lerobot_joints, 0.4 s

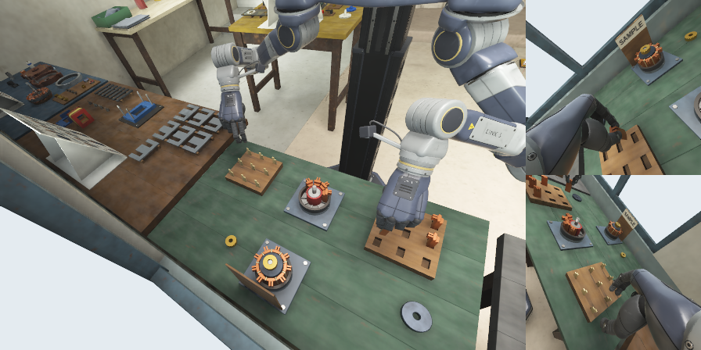R joints 103 58 -77 127 78 -82 -13, 345 -295 928, 0 0 -100, 87 50 0, 52, tips 15 14 124, 24 81 126, 6 80 125, -10 40 66, -21 39 59. L joints 53 58 -73 118 36 -94 45, 471 189 926, 0 3 -100, -100 0 0, 0, tips 15 -36 125, 17 -55 126, 6 -45 63, -10 -42 56, -22 -42 51. Torso joints 530. Base. Camera 780 165 1441, -46 -45 -77, -53 83 -17
{"right_j1.pos": 102.7, "right_j2.pos": 58.2, "right_j3.pos": -76.9, "right_j4.pos": 126.9, "right_j5.pos": 78.5, "right_j6.pos": -82.0, "right_j7.pos": -12.9, "right_grip.pos": 54, "right_thumb_x.pos": 15.0, "right_thumb_y.pos": 13.8, "right_thumb_z.pos": 124.0, "right_index_x.pos": 23.7, "right_index_y.pos": 80.8, "right_index_z.pos": 125.6, "right_middle_x.pos": 6.4, "right_middle_y.pos": 80.5, "right_middle_z.pos": 125.3, "right_ring_x.pos": -9.6, "right_ring_y.pos": 39.9, "right_ring_z.pos": 65.9, "right_little_x.pos": -21.5, "right_little_y.pos": 38.8, "right_little_z.pos": 59.1, "left_j1.pos": 52.7, "left_j2.pos": 57.8, "left_j3.pos": -72.8, "left_j4.pos": 117.8, "left_j5.pos": 36.0, "left_j6.pos": -94.4, "left_j7.pos": 44.5, "left_grip.pos": 0, "left_thumb_x.pos": 14.8, "left_thumb_y.pos": -35.9, "left_thumb_z.pos": 124.6, "left_index_x.pos": 17.2, "left_index_y.pos": -55.0, "left_index_z.pos": 126.0, "left_middle_x.pos": 6.3, "left_middle_y.pos": -45.5, "left_middle_z.pos": 62.6, "left_ring_x.pos": -10.0, "left_ring_y.pos": -42.4, "left_ring_z.pos": 56.1, "left_little_x.pos": -21.6, "left_little_y.pos": -41.7, "left_little_z.pos": 50.9, "t1.pos": 530.4, "forward.pos": 0.0, "left.pos": 0.0, "turn_left.pos": 0.0}

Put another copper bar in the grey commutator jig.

{"right_j1.pos": 102.7, "right_j2.pos": 58.2, "right_j3.pos": -76.8, "right_j4.pos": 127.0, "right_j5.pos": 78.6, "right_j6.pos": -82.0, "right_j7.pos": -12.9, "right_grip.pos": 54, "right_thumb_x.pos": 15.1, "right_thumb_y.pos": 14.5, "right_thumb_z.pos": 124.1, "right_index_x.pos": 23.7, "right_index_y.pos": 80.7, "right_index_z.pos": 125.6, "right_middle_x.pos": 6.3, "right_middle_y.pos": 80.5, "right_middle_z.pos": 125.3, "right_ring_x.pos": -9.6, "right_ring_y.pos": 39.9, "right_ring_z.pos": 65.8, "right_little_x.pos": -21.0, "right_little_y.pos": 38.9, "right_little_z.pos": 58.5, "left_j1.pos": 38.8, "left_j2.pos": 60.2, "left_j3.pos": -72.8, "left_j4.pos": 116.2, "left_j5.pos": 32.7, "left_j6.pos": -100.5, "left_j7.pos": 54.7, "left_grip.pos": 0, "left_thumb_x.pos": 18.8, "left_thumb_y.pos": -52.9, "left_thumb_z.pos": 118.6, "left_index_x.pos": 19.2, "left_index_y.pos": -39.0, "left_index_z.pos": 119.0, "left_middle_x.pos": 6.3, "left_middle_y.pos": -44.6, "left_middle_z.pos": 63.4, "left_ring_x.pos": -10.2, "left_ring_y.pos": -42.6, "left_ring_z.pos": 55.9, "left_little_x.pos": -21.1, "left_little_y.pos": -41.1, "left_little_z.pos": 51.6, "t1.pos": 530.1, "forward.pos": -0.2, "left.pos": 0.2, "turn_left.pos": 0.0}
